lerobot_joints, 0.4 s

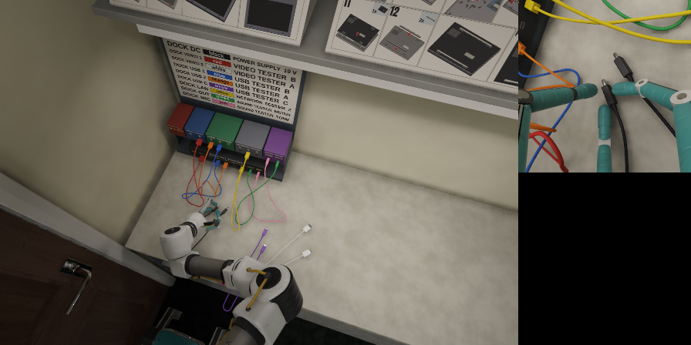R joints 78 23 -125 105 18 -70 -62, 627 -20 21, 68 -3 -73, -73 3 -68, 20, tips 0 -16 199, 15 8 200, -15 8 200. Torso joints 470. Base. Camera 300 -313 1097, 44 15 -88, 34 -94 1
{"j1.pos": 77.7, "j2.pos": 23.0, "j3.pos": -125.0, "j4.pos": 105.4, "j5.pos": 18.1, "j6.pos": -70.0, "j7.pos": -61.8, "grip.pos": 12, "thumb_x.pos": 0.0, "thumb_y.pos": -16.1, "thumb_z.pos": 199.3, "index_x.pos": 14.7, "index_y.pos": 8.0, "index_z.pos": 200.0, "middle_x.pos": -14.6, "middle_y.pos": 8.2, "middle_z.pos": 199.6, "t1.pos": 470.4, "forward.pos": 0.0, "left.pos": 0.0, "turn_left.pos": 0.0}

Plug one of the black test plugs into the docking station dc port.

{"j1.pos": 75.4, "j2.pos": 21.9, "j3.pos": -125.7, "j4.pos": 109.8, "j5.pos": 11.8, "j6.pos": -81.6, "j7.pos": -55.2, "grip.pos": 12, "thumb_x.pos": 0.0, "thumb_y.pos": -16.0, "thumb_z.pos": 199.5, "index_x.pos": 14.9, "index_y.pos": 8.1, "index_z.pos": 200.5, "middle_x.pos": -14.5, "middle_y.pos": 8.2, "middle_z.pos": 199.9, "t1.pos": 470.4, "forward.pos": 0.1, "left.pos": -0.1, "turn_left.pos": 0.0}
